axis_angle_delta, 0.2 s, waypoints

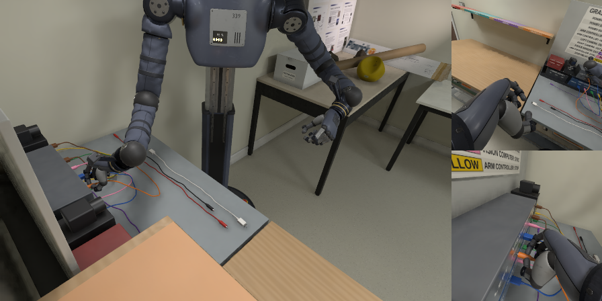R 447 -441 154, 23 -42 -88, -76 -64 10, 0, tips 16 35 106, 19 56 108, 7 45 63, -10 43 56, -22 42 50. L 358 254 294, -12 -75 -65, -99 16 -1, 13, tips 17 -27 107, 17 -67 108, 6 -44 74, -10 -40 66, -21 -39 60. Base. Camera 1105 -101 786, -80 10 -59, 8 99 6

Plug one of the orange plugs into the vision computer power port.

right position: 0.3 -0.4 0.0; rotation: -0.50 -0.61 0.62 0.1; gripper: 0.1; thumb: 0.3 1.3 -0.7; index: 0.2 -1.5 -1.0; middle: 0.0 0.0 0.0; ring: 0.0 -0.1 0.0; little: 0.0 0.0 0.0
left position: 0.1 -0.1 0.0; rotation: 0.62 0.79 0.03 0.1; gripper: 1.3; thumb: 0.0 0.0 0.0; index: 0.0 0.0 0.0; middle: 0.0 0.0 0.0; ring: 0.0 0.0 0.0; little: 0.0 0.0 0.0
base: 0.0 0.0 0.0
